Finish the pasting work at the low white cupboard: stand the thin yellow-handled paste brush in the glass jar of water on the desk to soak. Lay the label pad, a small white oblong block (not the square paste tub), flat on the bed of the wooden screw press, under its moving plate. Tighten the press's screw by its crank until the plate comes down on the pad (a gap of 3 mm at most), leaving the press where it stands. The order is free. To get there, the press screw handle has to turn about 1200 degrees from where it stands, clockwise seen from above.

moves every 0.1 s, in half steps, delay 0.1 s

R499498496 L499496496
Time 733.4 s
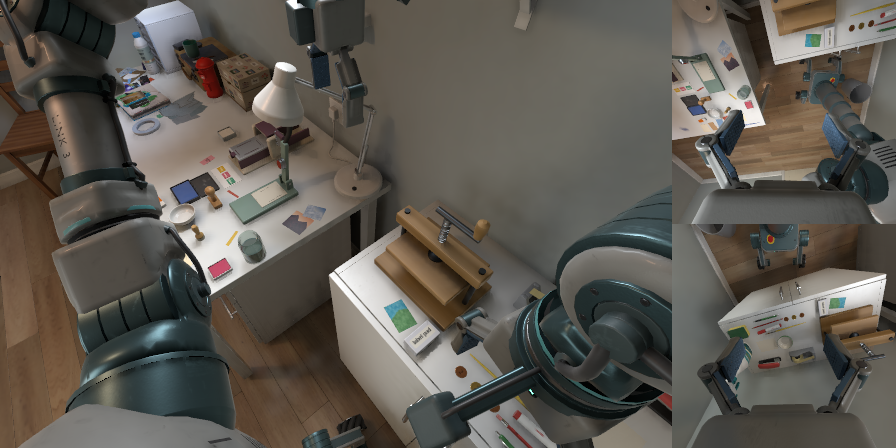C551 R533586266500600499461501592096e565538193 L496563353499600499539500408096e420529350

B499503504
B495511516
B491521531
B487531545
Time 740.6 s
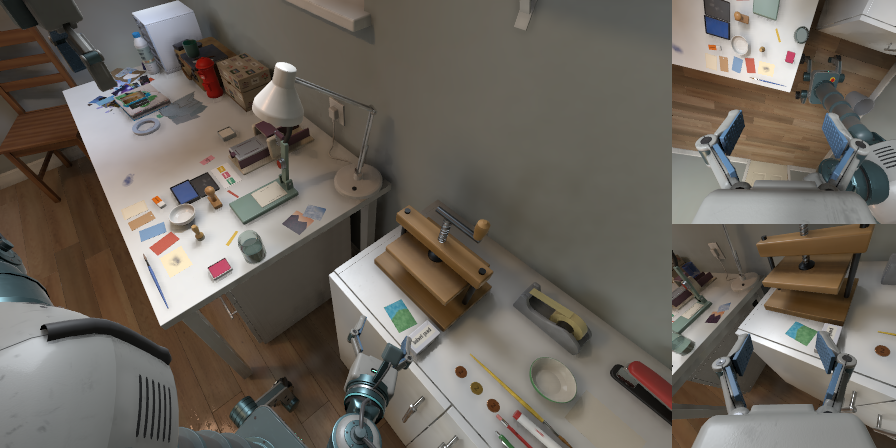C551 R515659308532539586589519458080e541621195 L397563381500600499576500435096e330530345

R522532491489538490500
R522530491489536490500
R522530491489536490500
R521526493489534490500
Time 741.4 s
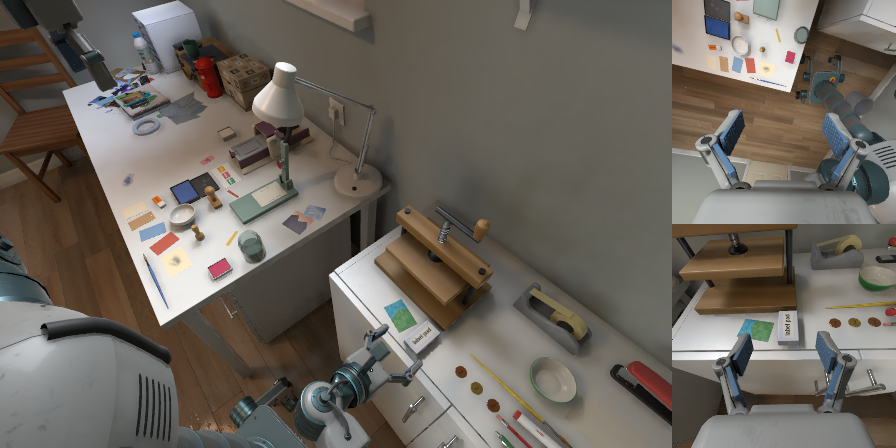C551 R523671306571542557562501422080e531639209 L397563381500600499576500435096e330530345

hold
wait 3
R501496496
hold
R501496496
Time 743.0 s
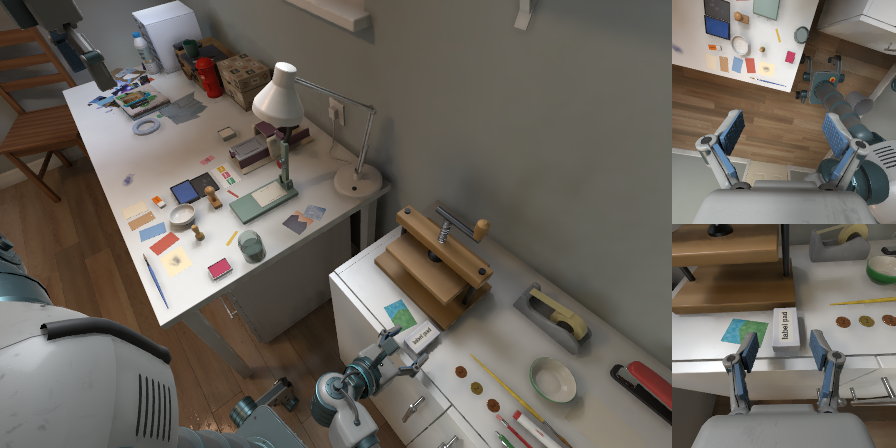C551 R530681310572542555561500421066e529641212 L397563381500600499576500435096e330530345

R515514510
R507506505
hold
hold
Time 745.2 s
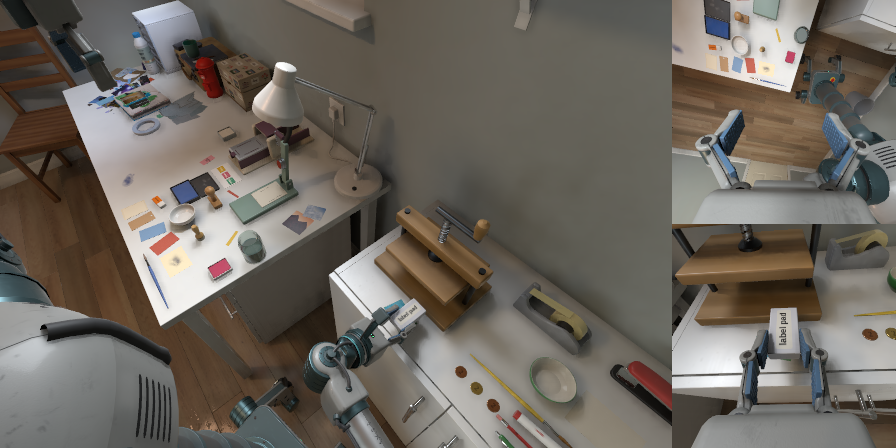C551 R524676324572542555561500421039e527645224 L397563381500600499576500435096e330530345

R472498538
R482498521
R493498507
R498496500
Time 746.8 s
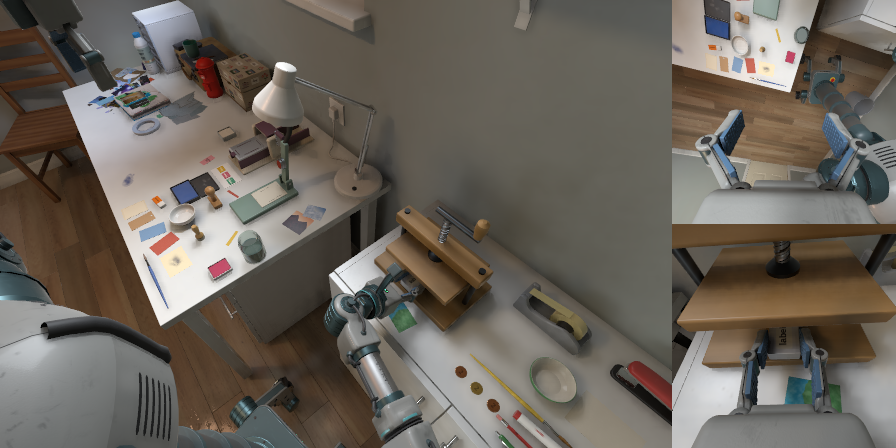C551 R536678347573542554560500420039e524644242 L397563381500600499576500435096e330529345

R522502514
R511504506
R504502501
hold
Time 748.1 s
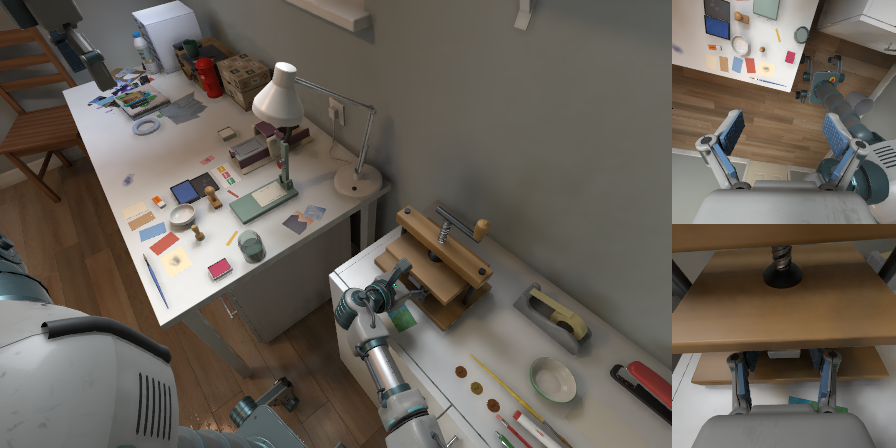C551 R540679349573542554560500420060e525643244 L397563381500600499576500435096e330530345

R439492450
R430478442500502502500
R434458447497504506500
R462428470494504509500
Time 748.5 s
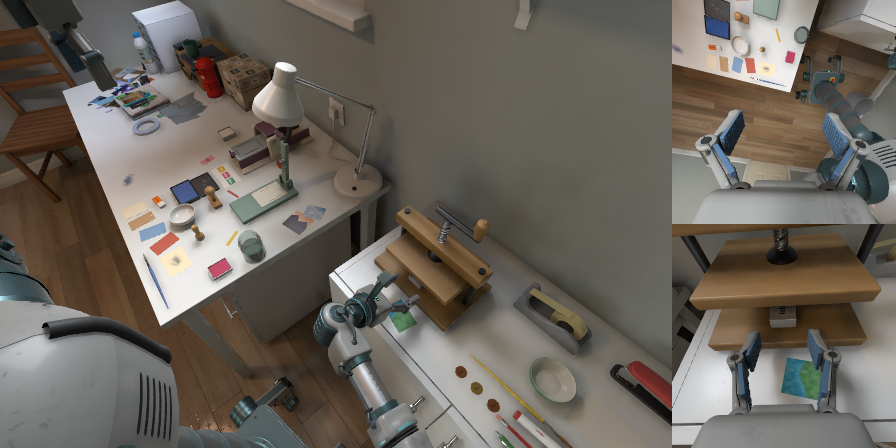C551 R528677340572543555560500420060e523646239 L397563381500600499576500435096e330530345

R495402493494506513460
R513390504492510515460
R515390507491510517460
R515386507491510519460
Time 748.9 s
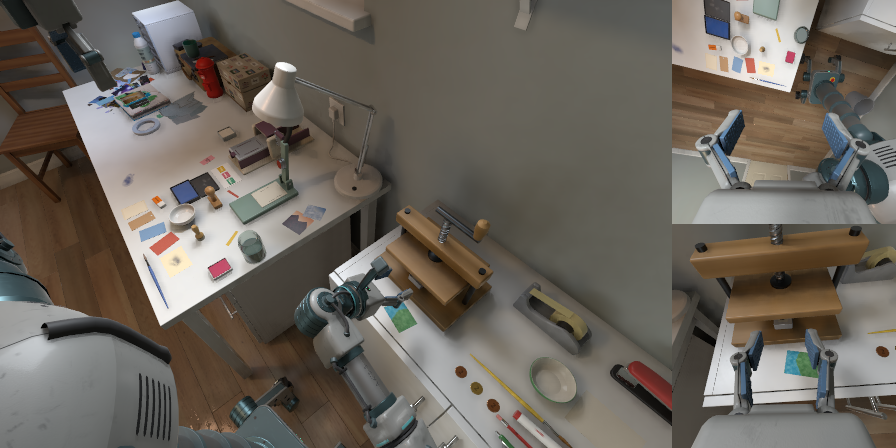C551 R524658337570551549556502417048e526643242 L397563381500600499576500435096e330530345

R515390505489510518471
R514412502492508515500
R512434502494506511500
R510444504494506509500
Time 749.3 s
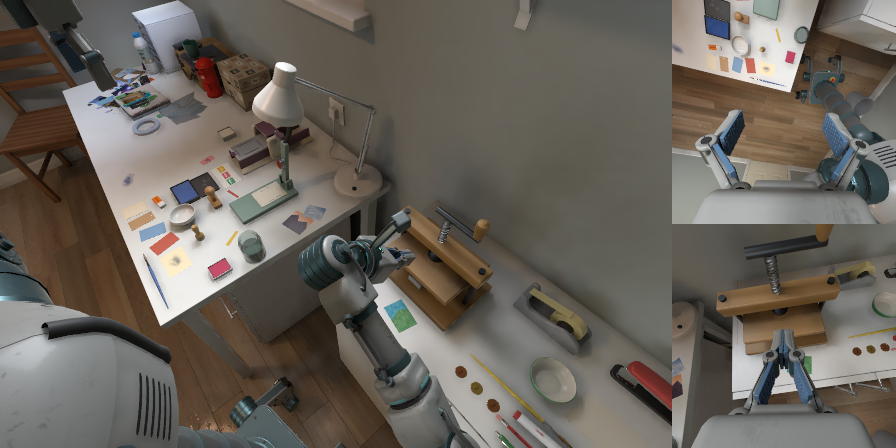C551 R527637338566563541551503414000e528635254 L397563381500600499576500435096e330530345

R507446505494504509500e547414534 L501496496
R525438508492508513500e572372528
R552424515489512520500e554376529
R568432527488512526500e534394526
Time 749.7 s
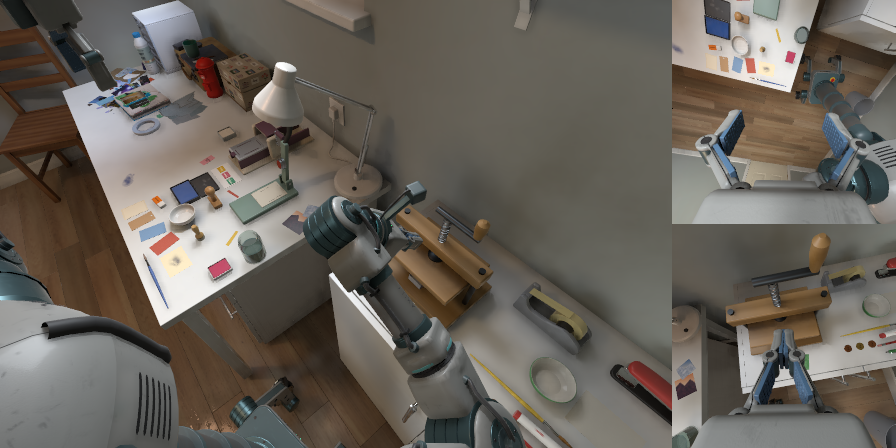C551 R530625340562570535546503411000e537618261 L397563381500600499576500435096e330530345

R583452536488512526500e525400520
R595474540488512524500e518408515
R598494542491510521500e505430519
R596504542493508519500
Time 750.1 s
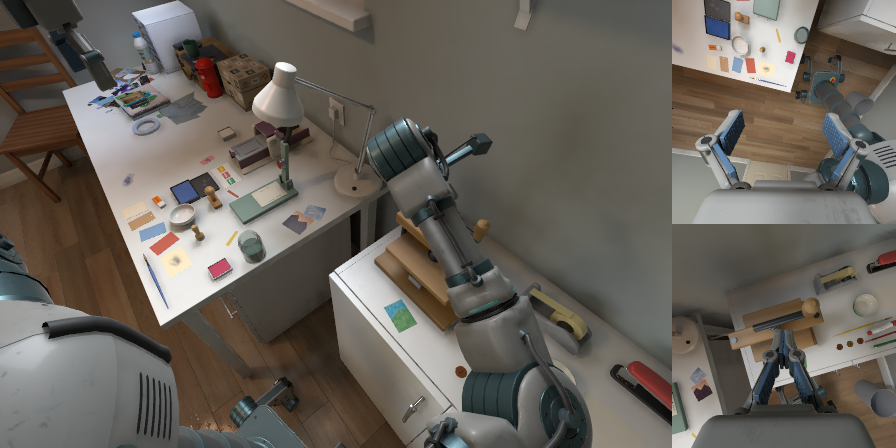C551 R548615348550584521537501407000e543597265 L397563381500600499576500435096e330530345

R593508539493508517500
R569516513496506512500
R536528478499502506500
R516530462500500502500
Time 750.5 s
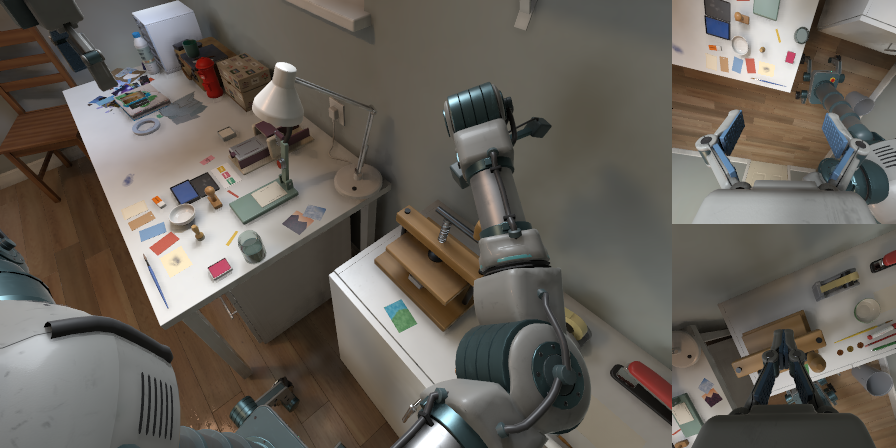C551 R567617356539591513530500405000e540589272 L397563382500600499576500435096e330530345

R504520464
R500510478
hold
R498500498
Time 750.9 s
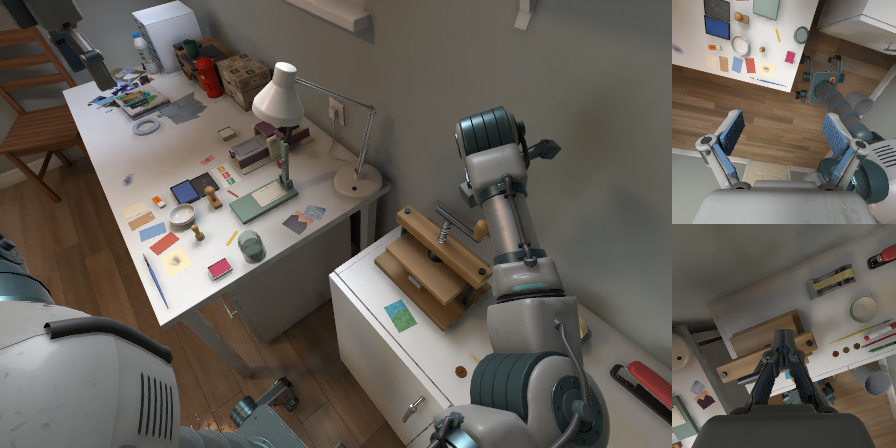C551 R568622349539591512530500405000e543593266 L397563381500600499576500435096e330530345

hold
hold
hold
hold
hold
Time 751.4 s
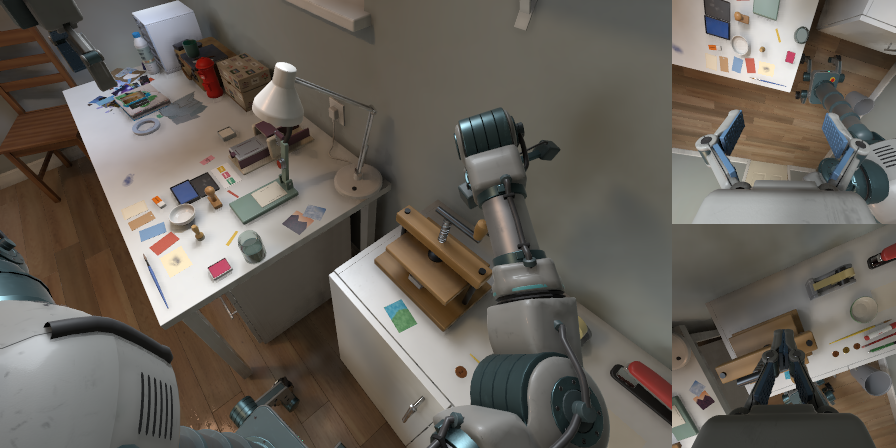C551 R568622350539591512530500405000e543593266 L397563381500600499576500435096e329530345

R501496496
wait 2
R494498485
R490498474
R485498467
R478498464
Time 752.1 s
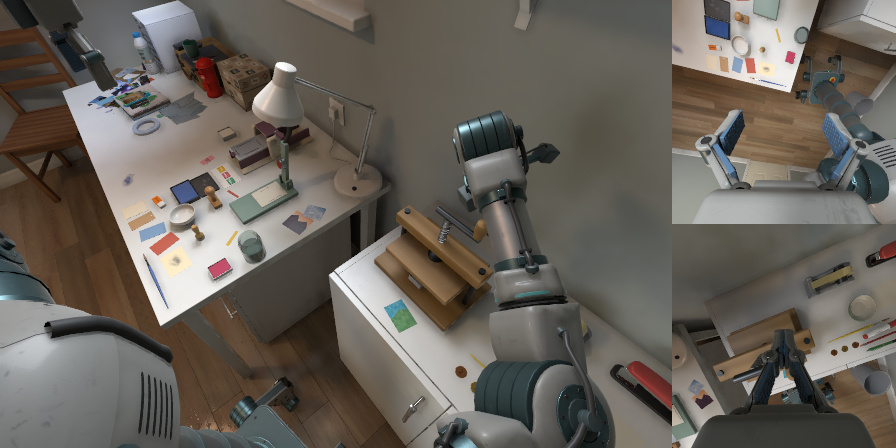C551 R567622347539591512530500405000e544594263 L397563381500600499576499435096e329530345

R460500459
R442500458e510506473
R420500467e511482484
R404502480e506464503
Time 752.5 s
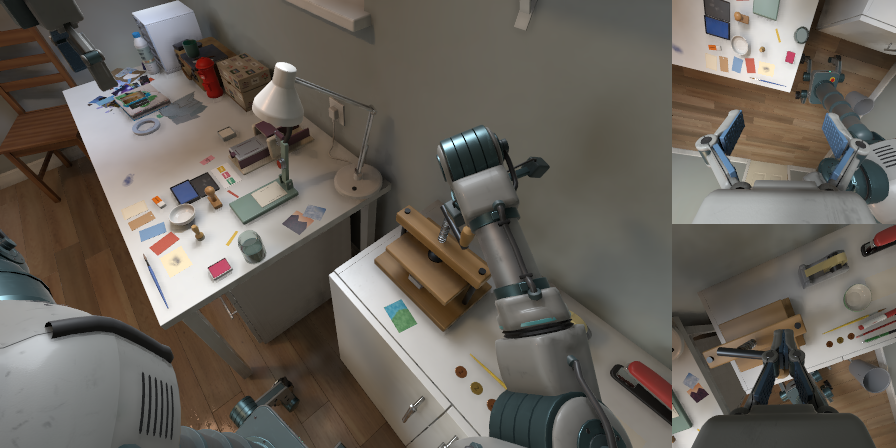C551 R559622340539591513530501405000e547597257 L397563381500600499576500435096e329530345

R400502506e493456529
R403500535e479448557
R419500564e463456577
R442498582500500500500e452474583
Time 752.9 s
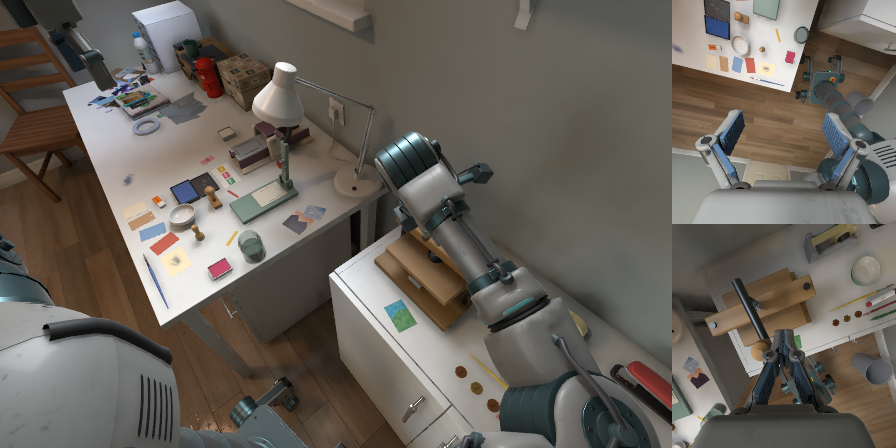C551 R538623341539591513530500405000e546587261 L397563381499600499576500435096e329530345

R468498594
R496498599
R527496594
R556498582
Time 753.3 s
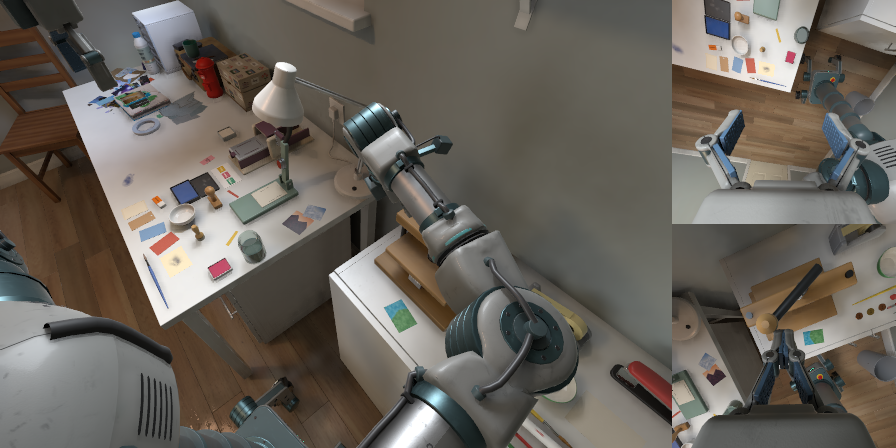C551 R531624361539591511530499404000e535583279 L397563381499600499576500435096e330530345

R582498558
R600498534
R610498506
R609498477
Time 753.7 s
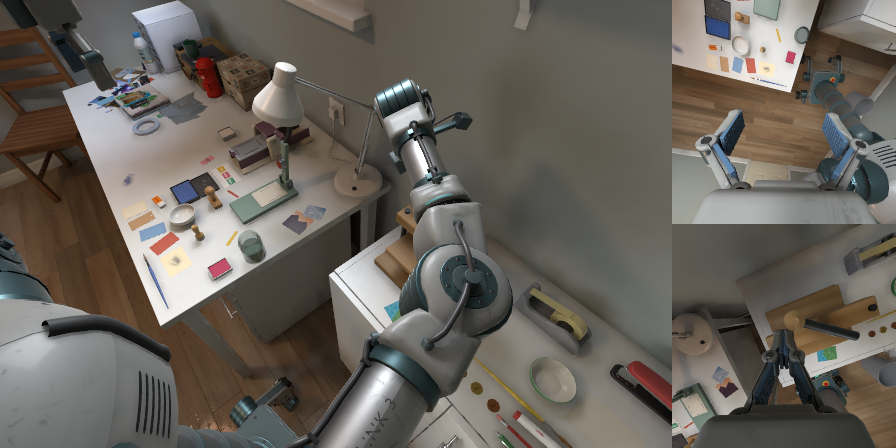C551 R546624375538592511530499404000e525581288 L397563382500600499576500435096e330530345

R600498447502500498500
R582498422e565502436
R556500404e575508413
R532500394e570516404
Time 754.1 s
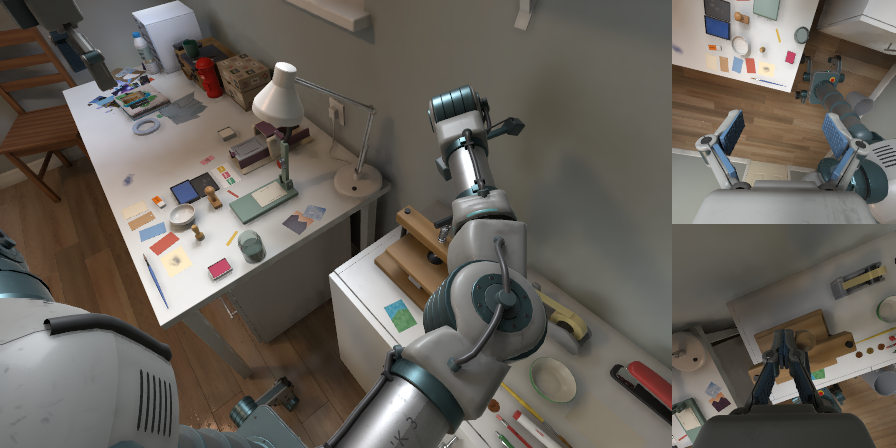C551 R565625367539591512530500405000e534581280 L397563382500600499576499435096e330530345

R501500393e560512408
R472504396
R445504412
R420502434
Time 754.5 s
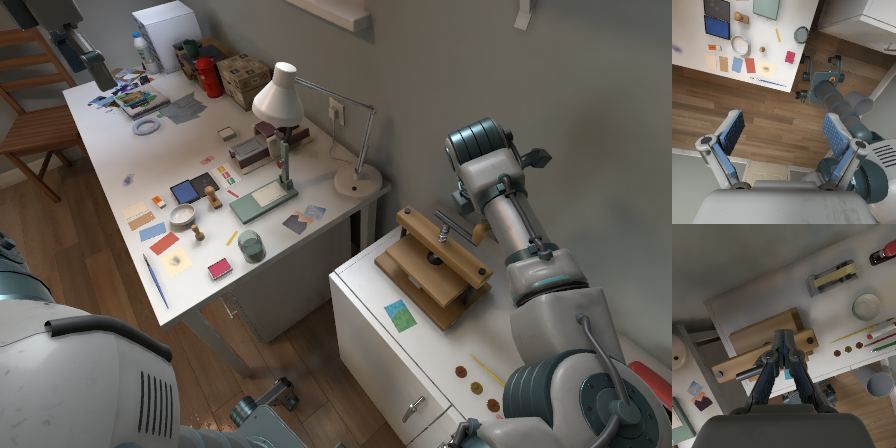C551 R565625346540591513530501405000e548584259 L397563381500600499576499435096e330530345

R403500464
R396502491
R399502524
R410500552
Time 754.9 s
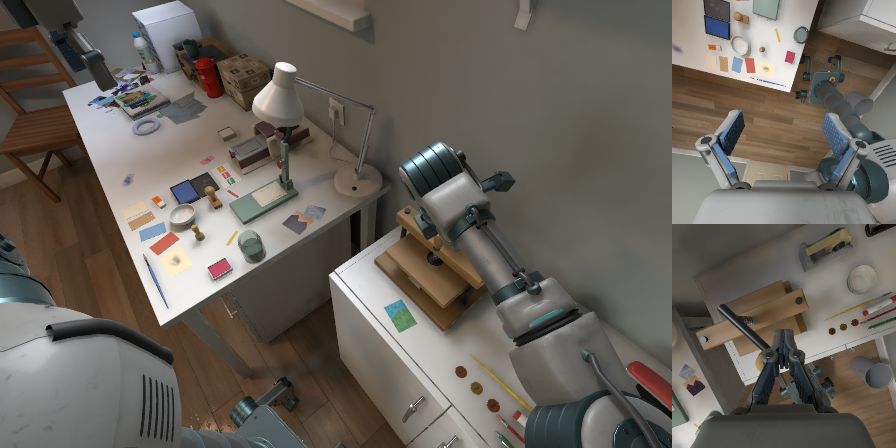C551 R546626338539591513530501405000e549586255 L397563381500600499576500435096e330530345

R431500574
R453500588
R482500596
R510498599
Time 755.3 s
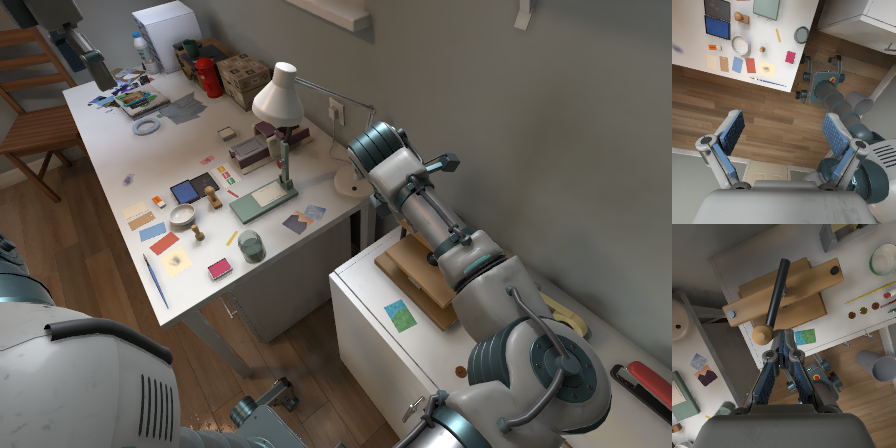C551 R531627353539591511529499404000e539586273 L397563381499600499576500435096e330530345

R542496588
R570498570
R592498545
R604498519
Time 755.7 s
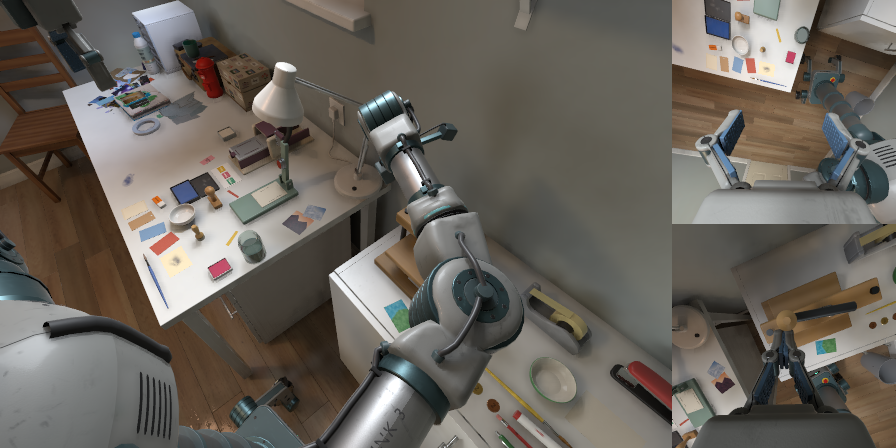C551 R538627372538592511529499404000e527583287 L397563382500600499576500435096e330530345

R609498489
R605498462e531492473
R590498434e558500443
R571498412
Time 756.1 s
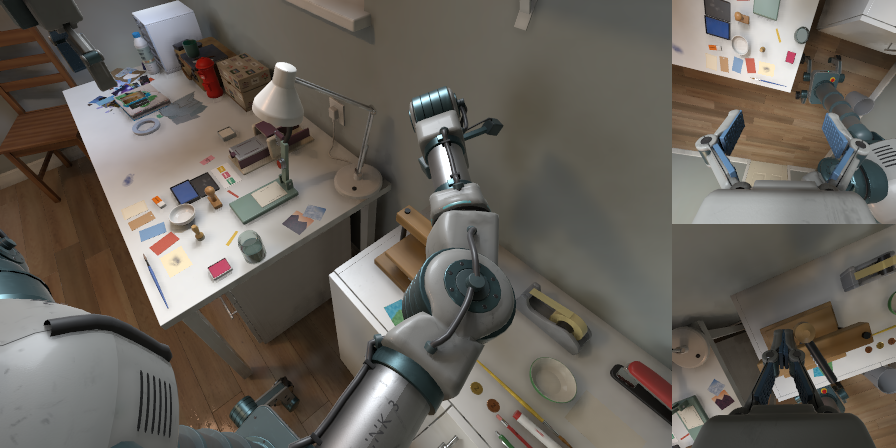C551 R559628372538592512530500405000e528582286 L397563382500600499576499435096e330530345

R543498398
R516502391
R483502394
R459502402
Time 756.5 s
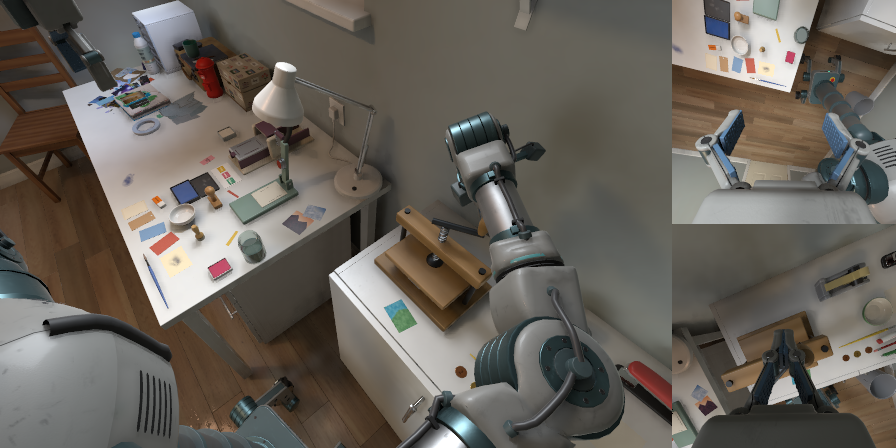C551 R568628354539591513530501405000e544584266 L397563381500600499576499435096e330529345

R431504424e522506451
R409502449
R398500479
R397502508
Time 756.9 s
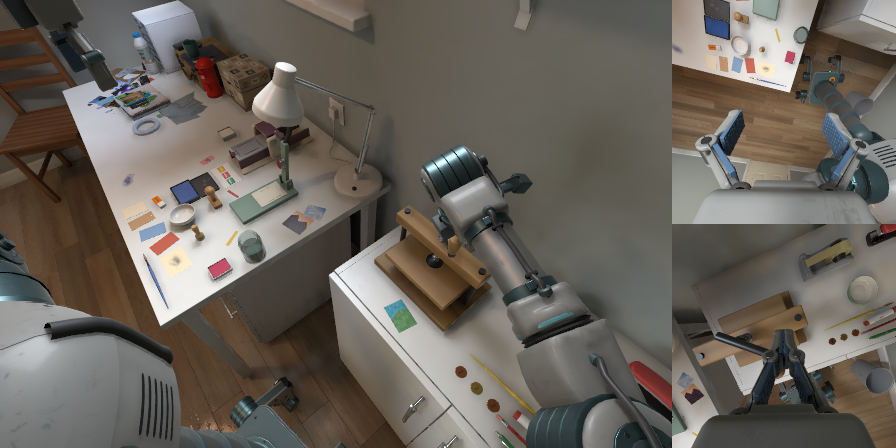C551 R554628338539591513530501405000e550586253 L398563381499600499576500435096e330530345

R404502539
R419500564
R442500584
R468500596
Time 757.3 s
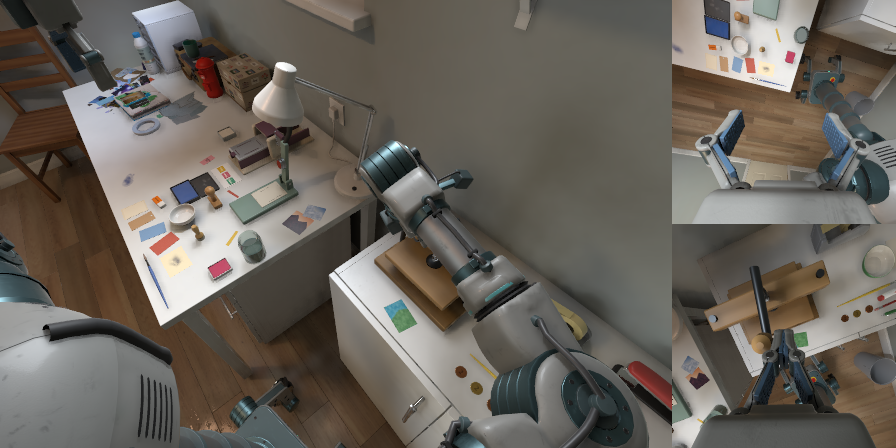C551 R534629345539591512530500405000e544587266 L397563381500600499576500435096e329530345

R498500597
R527496594
R560496577
R584498558
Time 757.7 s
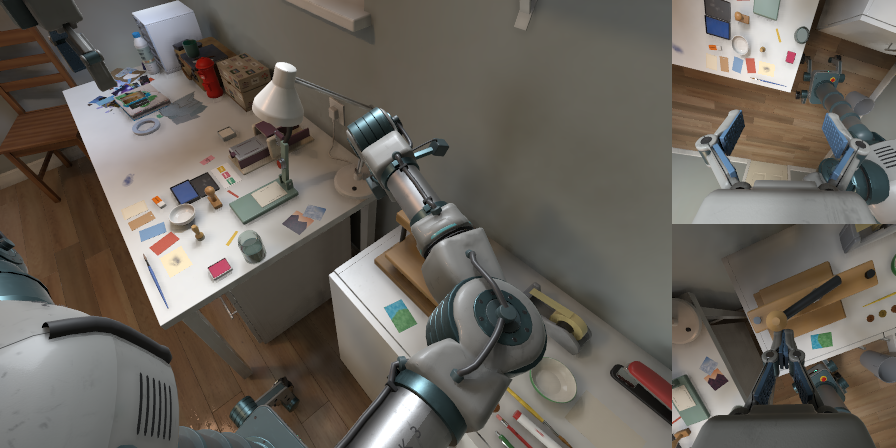C551 R533630367538592511529499404000e531586283 L397563381500600499576500435096e329530345

R602498531
R609498504
R608496473
R600496447
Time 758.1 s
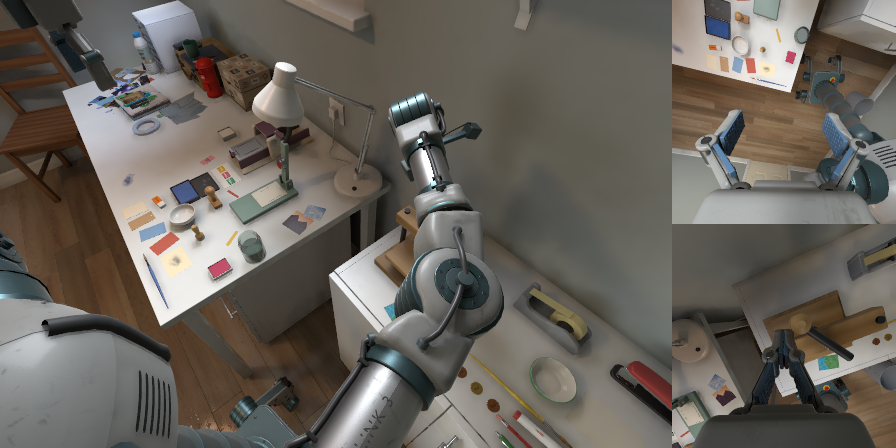C551 R552631375538592511530499405000e525584288 L397563382500600499576500435096e330529345

R582498420e568502430
R557500402
R528500393
R499500392
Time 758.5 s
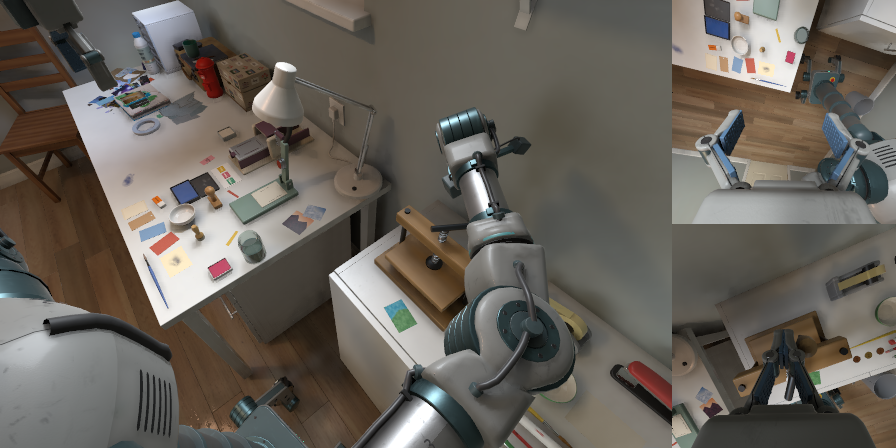C551 R567631361539591512530500405000e539585274 L397563381500600499576499435096e330529345

R468502400
R446502410
R419502438
R403502464e500502500
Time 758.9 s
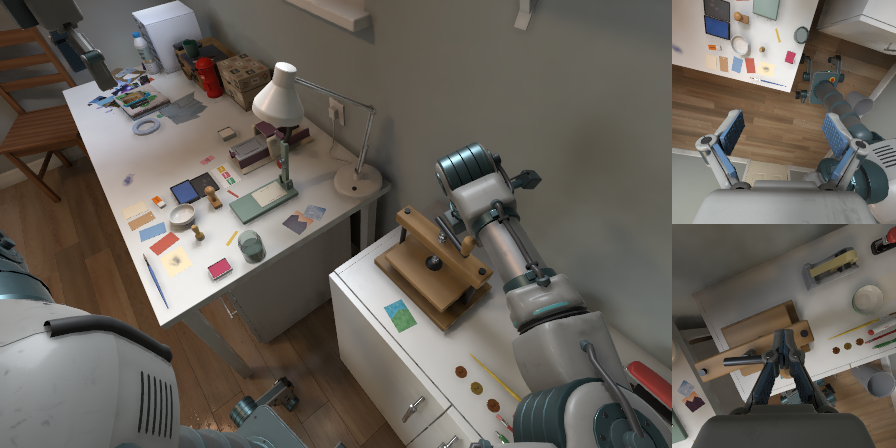C551 R561631342539591513530501405000e549587255 L397563381500600499576499435096e330530345

R397502495
R401502522
R418500543
R439500549
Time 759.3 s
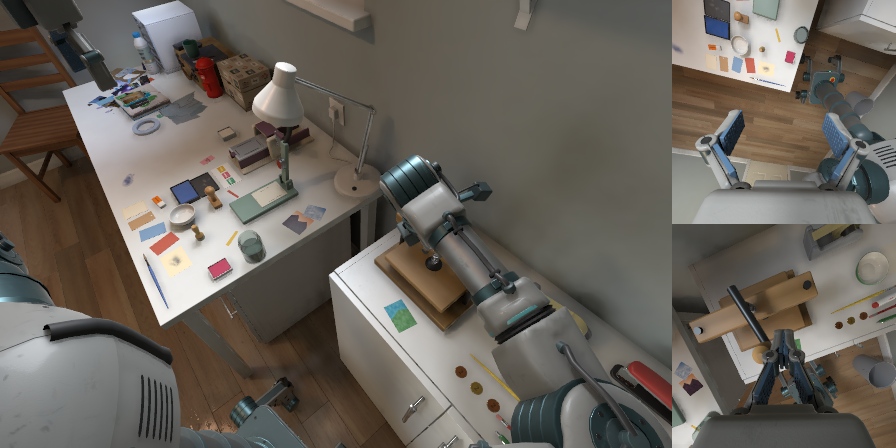C551 R540632340539591513530500405000e547588259 L397563381500600499576500435096e329530345

R460498544
R479498531
R491496521
R494496513
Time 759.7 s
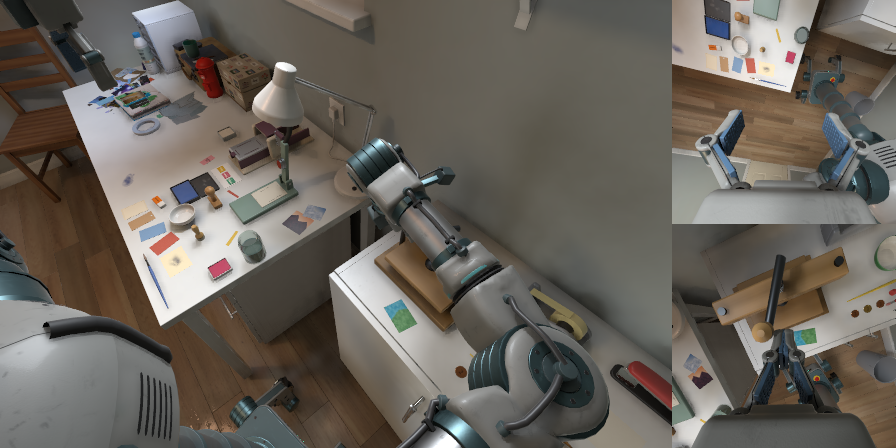C551 R531632349539591511529499404000e541588270 L397563382500600499576500435096e329530345

R497496506
R498496502
hold
hold
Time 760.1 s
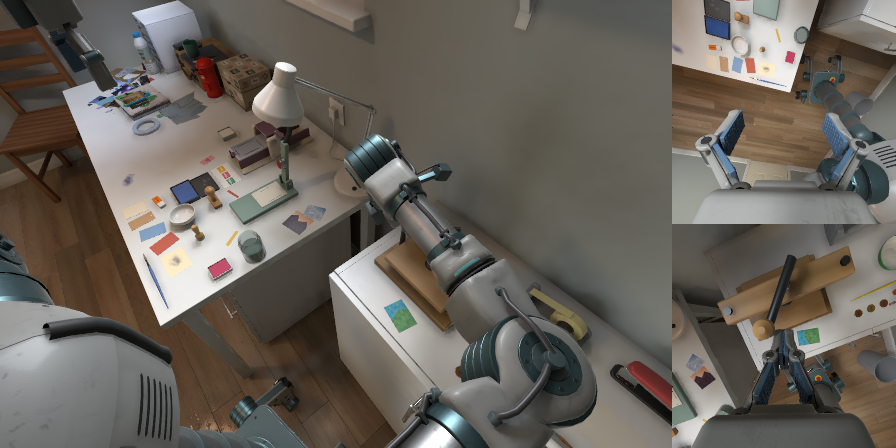C551 R531633351539591511529499404000e540588271 L397563381500600499576500435096e330530345

R502492490502500500500
R506486475502504502500
R517480448503512505500
R526480427503518507524
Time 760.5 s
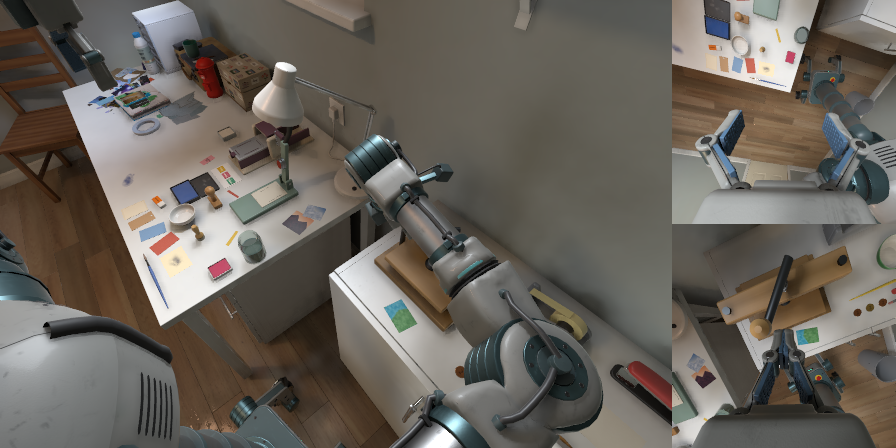C551 R531631349538592511528500404000e541588270 L397563382500600499576499435096e329530345

R542490414502526511500
R557504410502532512500
R565514409502534512500
R569518410504536513500e528506413
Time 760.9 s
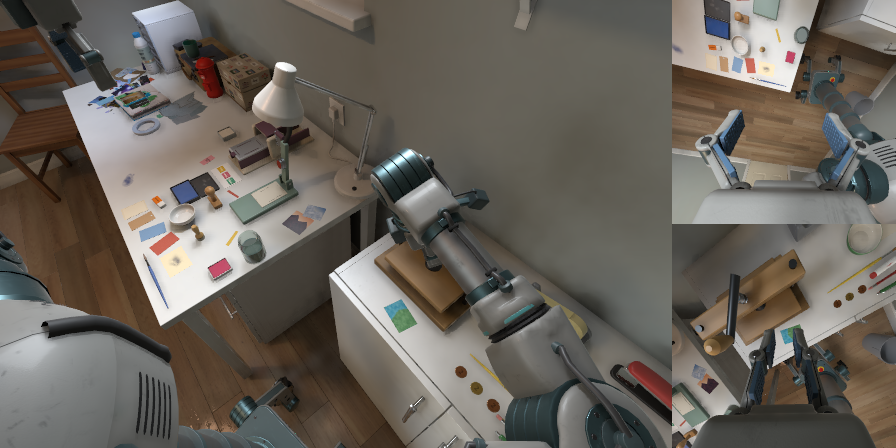C551 R539630333534594507510504401024e549589255 L397563381500600499576499435096e330530345

R567516414504536513500e522506414
R564516415502536512500e515510419
R564518415502536514500e511508421
R562522419504536515500
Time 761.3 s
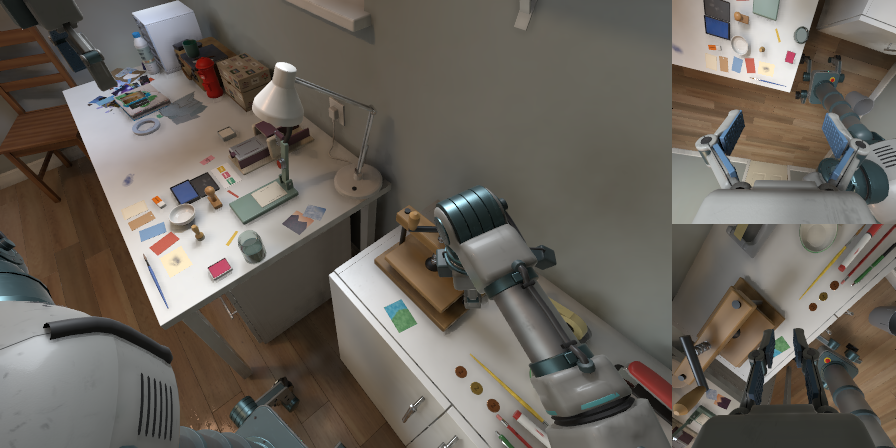C551 R554634314526597502483507402024e554591235 L397563381500600499576499435096e330530345

R559530426504534513500
R555540436502534512500
R549554447502536512500
R544568456504536511500
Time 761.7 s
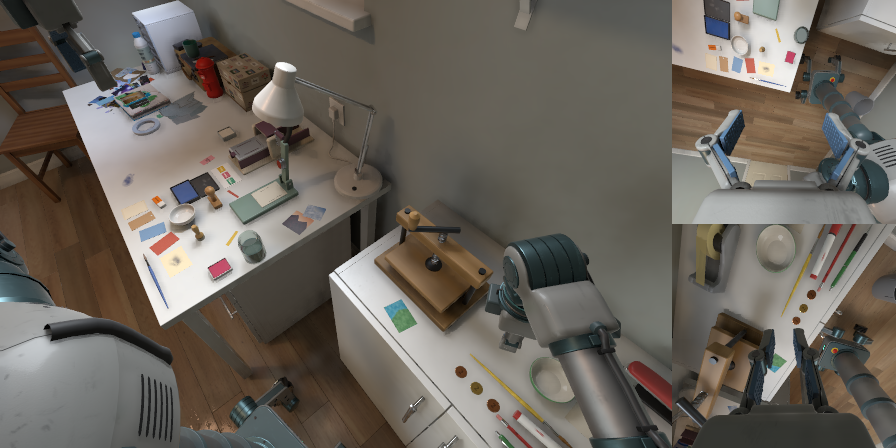C551 R566641299516599499457506410024e555593219 L397563381500600499576499435096e330530345

R538580468504536511500
R532588477504534513500
R527594482504534513500
R525594486504532511500
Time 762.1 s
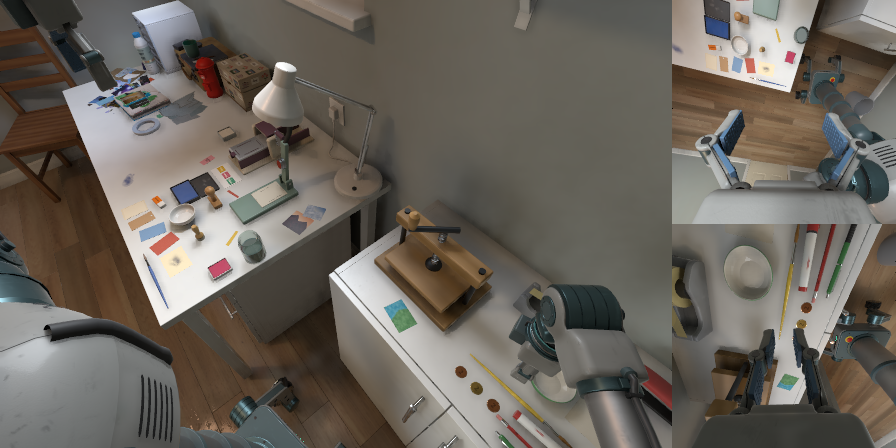C551 R575659291506600498434503425024e553599214 L397563381500600499576500435096e330530345

R516584490503520507500e492526509
R507570495502510502500
R502550498
R498532500
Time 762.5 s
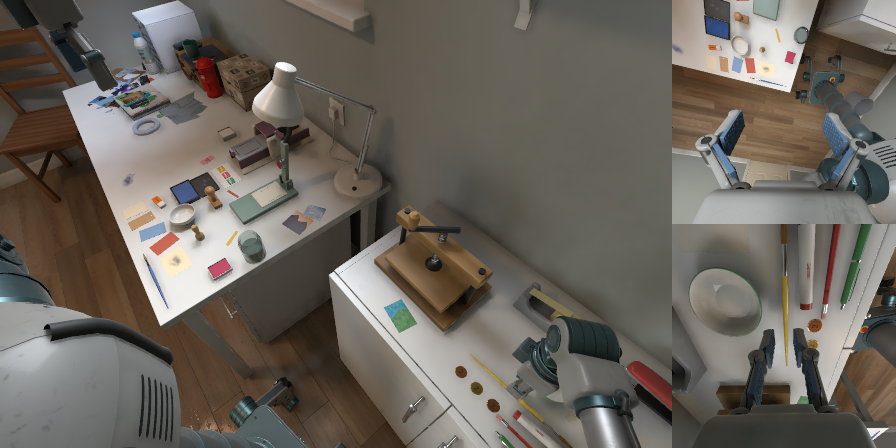C551 R579678289499600500422499437024e552606216 L397563381500600499576500435096e330530345

R498512500502500498500
hold
hold
hold
